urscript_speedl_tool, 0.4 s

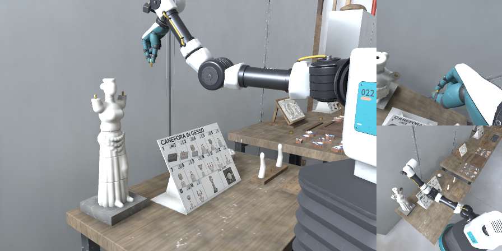R -141 18 1196, 0 100 0, -72 0 69, 0, tips 16 38 124, 16 55 126, 7 45 63, -10 43 56, -22 41 51. Base. Camera 585, 0 22 97, 100 -1 0

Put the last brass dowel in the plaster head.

speedl(in_tool([0.000, 0.000, 0.000, 0.00, 0.00, 0.00]), a=5)
rq_move(255)
set_thumb([0.000, 0.000, 0.000])
set_index([0.000, 0.000, 0.000])
set_middle([0.000, 0.000, 0.000])
set_ring([0.000, 0.000, 0.000])
set_little([0.000, 0.000, 0.000])
set_base([-0.010, -0.041, 0.301])
